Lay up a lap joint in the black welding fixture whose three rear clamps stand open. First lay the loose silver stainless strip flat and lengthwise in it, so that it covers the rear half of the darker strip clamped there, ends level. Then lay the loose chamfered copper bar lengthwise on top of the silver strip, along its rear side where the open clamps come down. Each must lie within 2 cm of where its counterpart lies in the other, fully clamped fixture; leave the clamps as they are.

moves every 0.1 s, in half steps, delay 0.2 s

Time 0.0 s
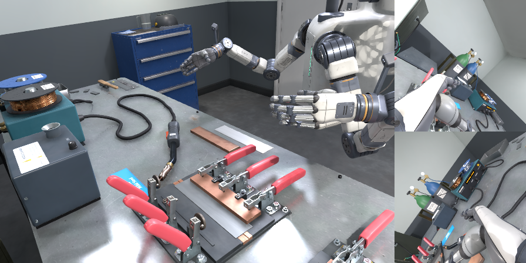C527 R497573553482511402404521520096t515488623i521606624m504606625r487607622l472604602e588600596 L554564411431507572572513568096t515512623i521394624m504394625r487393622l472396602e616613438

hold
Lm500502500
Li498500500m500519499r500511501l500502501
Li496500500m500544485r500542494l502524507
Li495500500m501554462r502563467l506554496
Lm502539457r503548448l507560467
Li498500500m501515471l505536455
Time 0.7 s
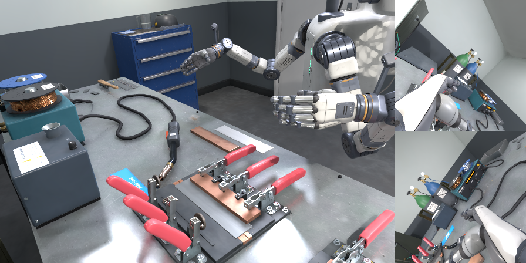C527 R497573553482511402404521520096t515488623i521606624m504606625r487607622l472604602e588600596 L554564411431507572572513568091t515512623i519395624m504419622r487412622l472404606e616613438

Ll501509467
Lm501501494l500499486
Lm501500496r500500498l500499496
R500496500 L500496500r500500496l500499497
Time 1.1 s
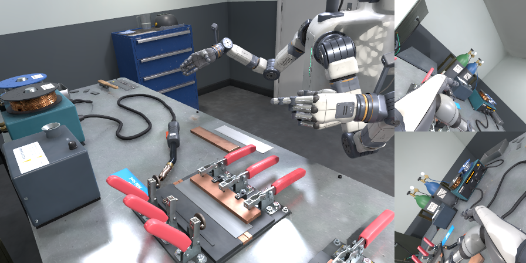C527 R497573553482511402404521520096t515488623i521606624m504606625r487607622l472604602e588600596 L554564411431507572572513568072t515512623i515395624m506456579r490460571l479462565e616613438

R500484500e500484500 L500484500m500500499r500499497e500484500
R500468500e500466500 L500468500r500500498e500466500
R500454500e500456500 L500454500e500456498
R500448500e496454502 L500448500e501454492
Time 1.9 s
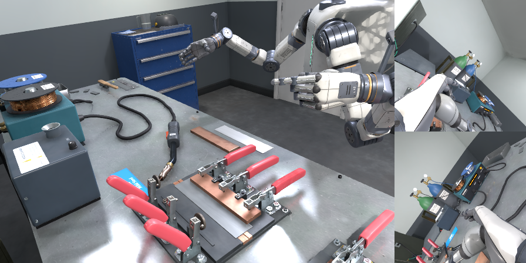C527 R497561553482511402404521520096t515488623i521606624m504606625r487607622l472604602e587588597 L554551410431507572572513568072t515512623i515394624m506456575r490460567l478461560e616602436

R500464500e502462500 L500462500e500462502
R500466500e502462498 L500466500e498462504
R500474500e506466496 L500476500e499466510
R500488500 L500488500
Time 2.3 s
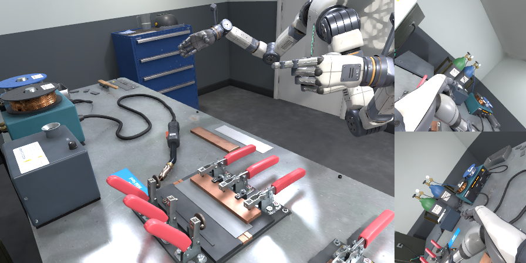C527 R497552553482511402404521520096t515488623i521606624m504606625r487607622l472604602e588580597 L554543410431507572572513568072t515512623i515394624m506456575r490460567l478461560e616594436

hold
L500500500
hold
hold
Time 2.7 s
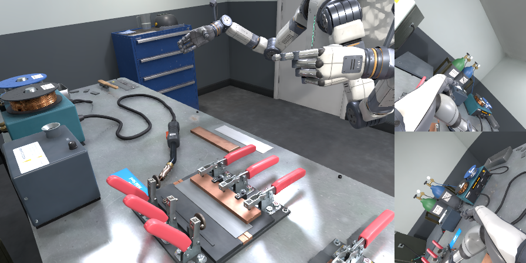C527 R497549553482511402404521520096t515488623i521606624m504606625r487607622l472604602e588575596 L554540411431507572572513568072t515512623i515394624m506456575r490460567l478461560e616589438

L488510503502500494500t500495501i500505501
L474522506501500486500t500488502i500511502
L461536509502500476500t500492501i500509501
L451546512504500470500t500495500i500506500
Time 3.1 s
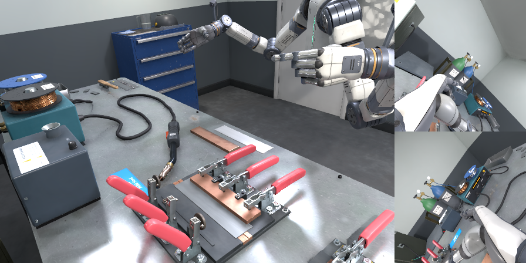C527 R497549553482511402404521520096t515488623i521606624m504606625r487607622l472604602e588575596 L553540411431508572572512568070t515511623i515396624m506456575r490460567l478461560e616589437

L445554514504498468500t500497500i500503500
L441560516503498466500i500503500
L440566523499500464500t500488501i500512501m500500497r500500498l501500498
L438568529495500462500t500497500i500504500m500500499r500500499l501500500
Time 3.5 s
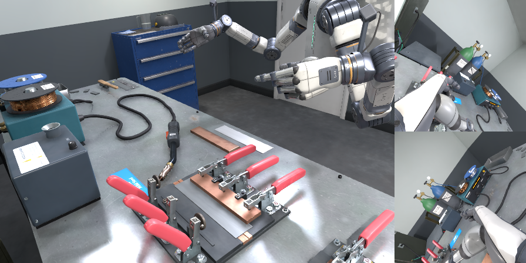C527 R497549553482511402404521520096t515488623i521606624m504606625r487607622l472604602e588575596 L542551413434521572573495568055t515501625i515407625m506456575r490460567l478461560e618588436

L441570537493500462500t500501499i500497499m500500501
L445570544493500464500i500493499r500500501l500500501e483494483
L452568552489500465500m500500501e479496486
L458566559486502467500
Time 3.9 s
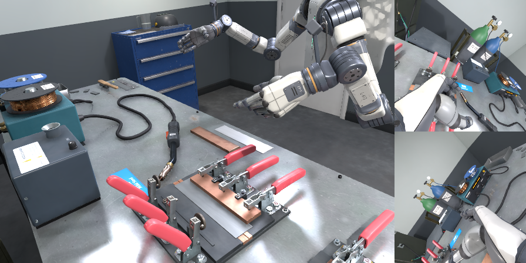C527 R497549553482511402404521520096t515488623i521606624m504606625r487607622l472604602e588575596 L529566420443540572569476568047t515496625i515412625m506456574r490460565l479461559e617586431

L467562567482504469500
L473560574480506471500
L482556584478508474500
L491554591474510478500
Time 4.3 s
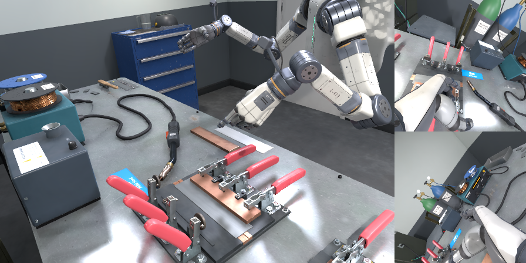C527 R497549553482511402404521520096t515488623i521606624m504606625r487607622l472604602e588575596 L521582433457560568563466570051t515498624i515408625m506456575r490460566l479461560e612585428

L501548594475510486500
L509546598475512492500
L517542599478514496500
L523540597478514500500
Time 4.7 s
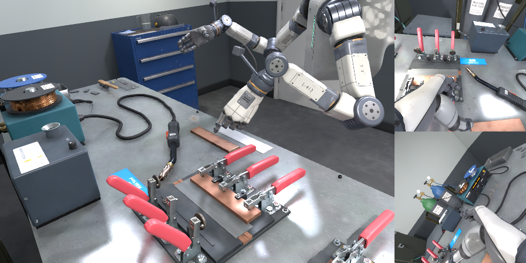C527 R497549553482511402404521520096t515488623i521606624m504606625r487607622l472604602e588575596 L519594452472577557562469572051t515498624i515408625m506456575r490460566l479461560e605585427

L531538596480514503500
L537536597483516509500e511516533
L545532595485516515500e526514530
L551532588489514517500e540510529
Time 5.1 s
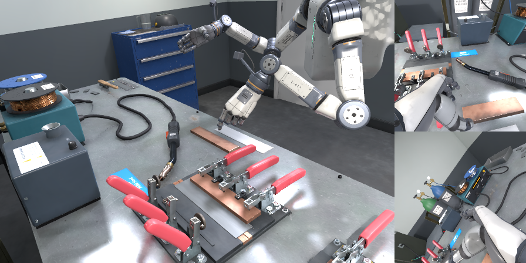C527 R497549553482511402404521520096t515488623i521606624m504606625r487607622l472604602e588575596 L524604473478586545570481569051t515498624i515408625m506456575r490460566l479461560e603589433

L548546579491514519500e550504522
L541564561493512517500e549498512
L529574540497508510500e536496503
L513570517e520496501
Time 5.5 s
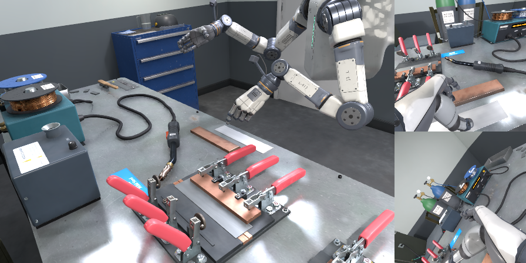C527 R497549553482511402404521520096t515488623i521606624m504606625r487607622l472604602e588575596 L534612492471587539578498562051t515498624i515408625m506456575r490460566l479461560e611591439

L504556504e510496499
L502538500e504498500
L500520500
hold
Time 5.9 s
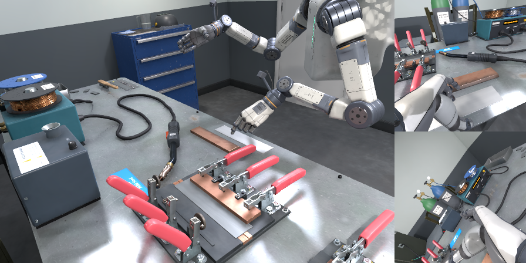C527 R497549553482511402404521520096t515488623i521606624m504606625r487607622l472604602e588575596 L537626497469587539581503559051t515498624i515408625m506456575r490460566l479461560e616590440

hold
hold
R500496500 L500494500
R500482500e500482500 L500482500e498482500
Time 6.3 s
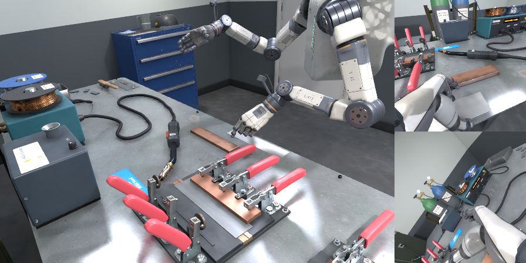C527 R497549553482511402404521520096t515488623i521606624m504606625r487607622l472604602e588575596 L537629497469587539581502559051t515498624i515408625m506456575r490460566l479461560e617590440

R500466500e500464500 L500466500e498464500
R500454500e500456500 L500456498e500456500
R500454500e498456502 L500452498e500458500
R500456500e500458502 L500456500e500460500
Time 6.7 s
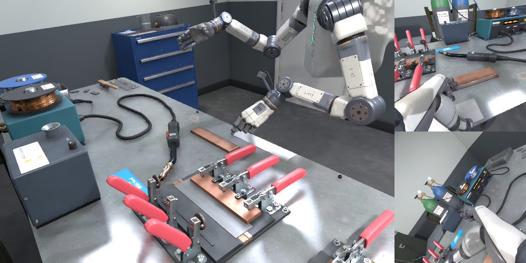C527 R497545553482511402404520520096t515488623i521606624m504606625r487607622l472604602e588571596 L537624497469587539581502559051t515498624i515408625m506456575r490460566l479461560e616586440

R500468500e504464498 L500468500e500460500
R500484500e504478498 L500486500e500474500
hold
hold
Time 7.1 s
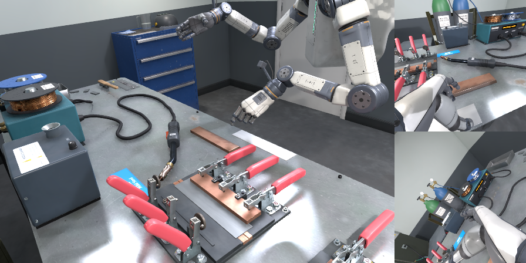C527 R497536553482511402404521520096t515488623i521606624m504606625r487607622l472604602e588562596 L537615497469587539581502559051t515498624i515408625m506456575r490460566l479461560e616577440

hold
hold
L511504491
L523510482498500502500
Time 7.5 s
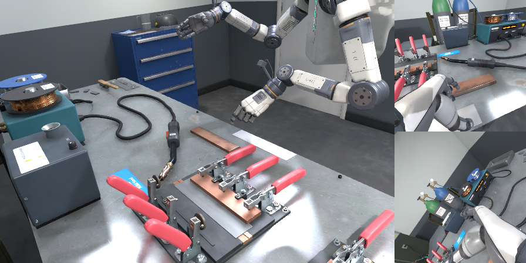C527 R497535553482511402404521520096t515488623i521606624m504606625r487607622l472604602e588561596 L537615497469587539581502559051t515498624i515408625m506456575r490460566l479461560e617576440

L536518471496498506500
L545522465494498506500
L551526460494500506500e537466463
L551530456494500506500e533464463
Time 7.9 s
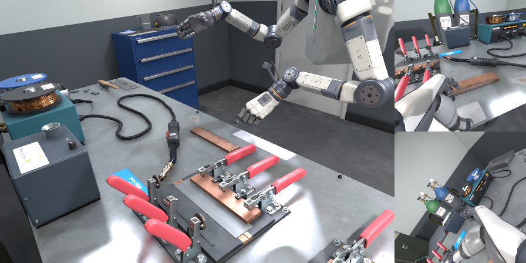C527 R497535553482511402404521520096t515488623i521606624m504606625r487607622l472604602e588561596 L542617493467586538580505560051t515498624i515408625m506456575r490460566l479461560e621574437

L541536465494498506500e526474478
L530538476496498506500
L519532487496500504500
L508524493
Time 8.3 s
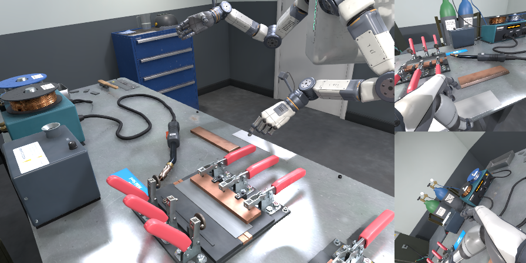C527 R497535553482511402404521520096t515488623i521606624m504606625r487607622l472604602e588561596 L552624485462586534579512560051t515498624i515408625m506456575r490460566l479461560e629567430

L502514500
hold
hold
hold
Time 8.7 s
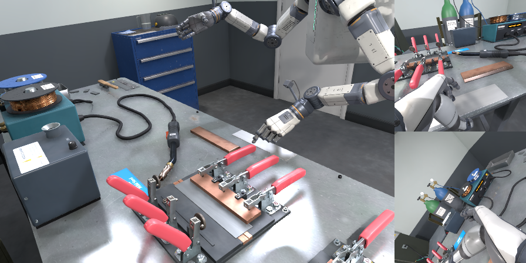C527 R497535553482511402404521520096t515488623i521606624m504606625r487607622l472604602e588561596 L555629483460586533579514559051t515498624i515408625m506456575r490460566l479461560e630566430

L500502498
L500504496
L500508496
L500508496
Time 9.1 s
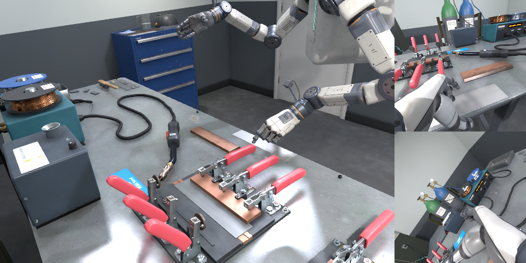C527 R497535553482511402404521520096t515488623i521606624m504606625r487607622l472604602e588561596 L555629483460586533579514559051t515498624i515408625m506456575r490460566l479461560e630566430

L500508496
L502508496
L502508498
L500508498
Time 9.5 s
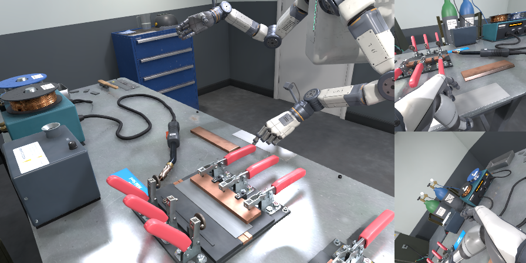C527 R497535553482511402404521520096t515488623i521606624m504606625r487607622l472604602e588561596 L555631482460586533579514559051t515498624i515408625m506456575r490460566l479461560e630566430

L500508500
L500508500
L500508500
L500508500
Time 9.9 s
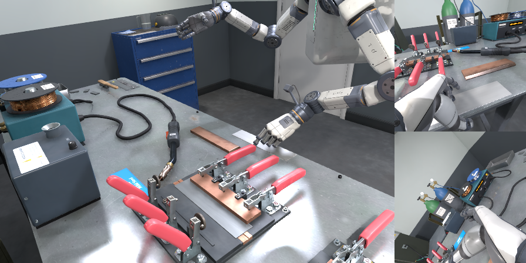C527 R497535553482511402404521520096t515488623i521606624m504606625r487607622l472604602e588561596 L555633482460586532579514559051t515498624i515408625m506456575r490460566l479461560e630567430

L500508500
L500500500
hold
hold
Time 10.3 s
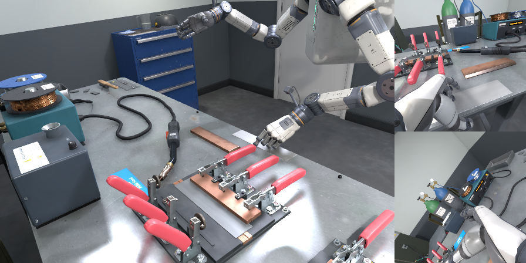C527 R497535553482511402404521520096t515488623i521606624m504606625r487607622l472604602e588561596 L555634482460586532579515559052t515498624i516407625m506456575r490460566l479461560e630567431

hold
hold
hold
L502498504t499495500i499506500
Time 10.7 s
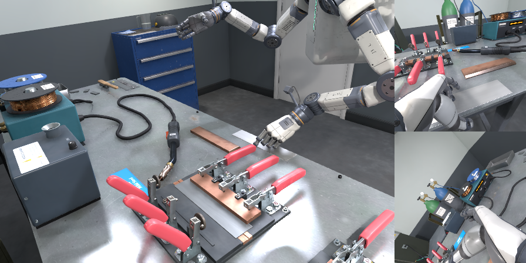C527 R497535553482511402404521520096t515488623i521606624m504606625r487607622l472604602e588561596 L555634482460586532579514559052t515498624i516407625m506456575r490460566l479461560e630567431

L506498506t500486500i500514500
L509498507i500514500
L509498507t500488500i500513500
L509500507500500500500t500490500i500498500
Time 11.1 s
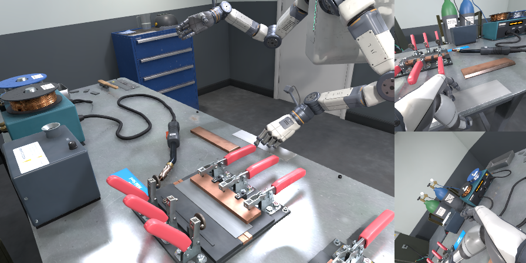C527 R497535553482511402404521520096t515488623i521606624m504606625r487607622l472604602e588561596 L555634482460586532579514559043t515492624i515414625m506456575r490460566l479461560e630567431

L506500506t500497500i500505500m500500499r500500499
Lt501490498i501515498m500500497r500500497l500500498
Lt502478494i503530494
Lt502475493i503530492m500500497r500500497l501500497
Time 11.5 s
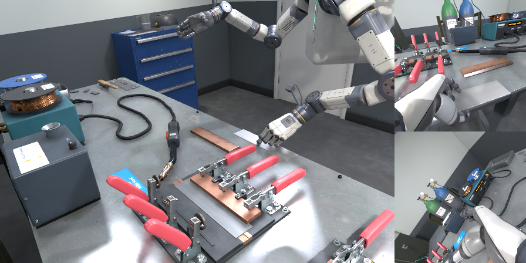C527 R497535553482511402404521520096t515488623i521606624m504606625r487607622l472604602e588561596 L557633483460586532579515559027t515480624i515419625m506456574r490460566l479461560e631567432

Lt502474493i503531492m500500497r500500497
Lm500500497r500500497l501499498
Lm500500497r500500497l500500498
Lm500500497r500500497l500500498
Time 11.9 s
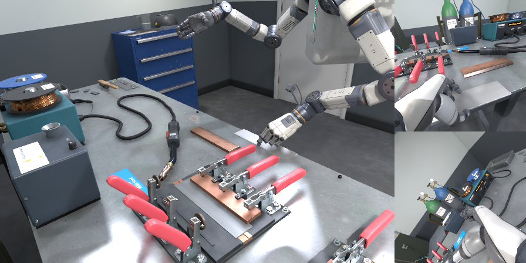C527 R497535553482511402404521520096t515488623i521606624m504606625r487607622l472604602e588561596 L557633483460586532579515559025t515479624i515422625m506456570r490460562l479461556e631567432

hold
Lm500500497r500499498l500499498
hold
hold
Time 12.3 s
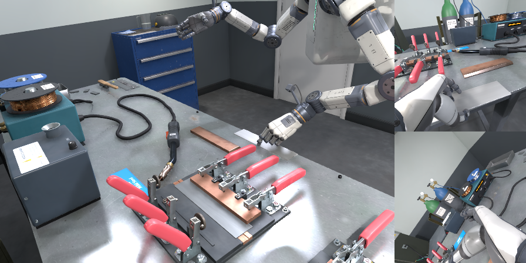C527 R497535553482511402404521520096t515488623i521606624m504606625r487607622l472604602e588561596 L557633484460586532579515559025t515479624i515422626m506456567r491460559l479460554e631567432

Lm500499498r499499499l500499498
hold
hold
L500500500r500499499
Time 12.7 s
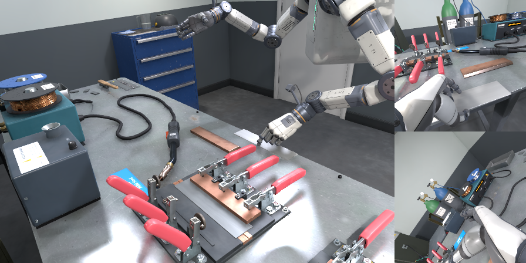C527 R497535553482511402404521520096t515488623i521606624m504606625r487607622l472604602e588561596 L557633483460586532579515559026t515479624i515422626m506456564r490459557l479459552e631567432

L500496500
L500492500
L498486498
L496476494
